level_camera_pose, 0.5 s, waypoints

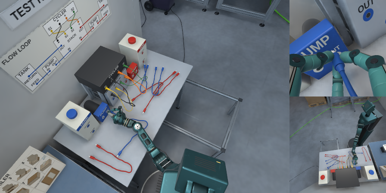R -322 1159 552, -68 37 64, 59 79 17, 11, tips 0 -16 150, 11 6 150, -11 6 150. Base. Camera 2055, -6 86 50, 100 6 0
R420790388432537564559579517011t500500500i500500500m500500500 B500500500

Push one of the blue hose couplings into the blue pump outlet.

R421798387432537564559579517000t499514492i478489485m523493486
